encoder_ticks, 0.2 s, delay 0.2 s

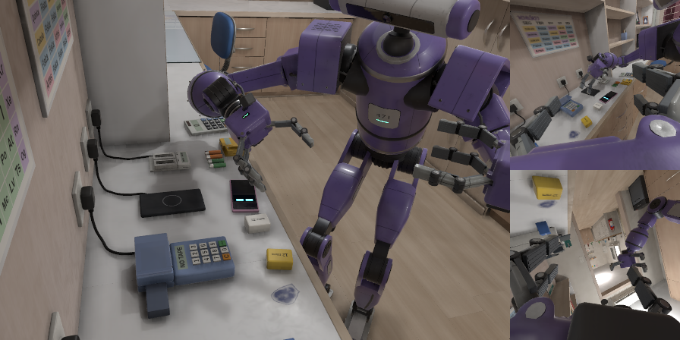R joints 32 70 12 131 -68 46 -4, 502 -103 201, 31 90 -31, -75 43 50, 128. L joints 57 50 22 110 -49 86 -39, 500 148 314, -9 -99 -7, -100 9 3, 128. Torso joints 280. Camera 1193 167 640, -76 -38 -53, -49 87 7
2416,2845,2183,3542,1278,2572,2008,128,2691,2616,2300,3297,1492,3026,1601,128,280

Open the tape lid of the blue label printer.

2500,2908,2088,3551,1018,2678,1843,128,2691,2616,2300,3297,1493,3026,1601,128,280
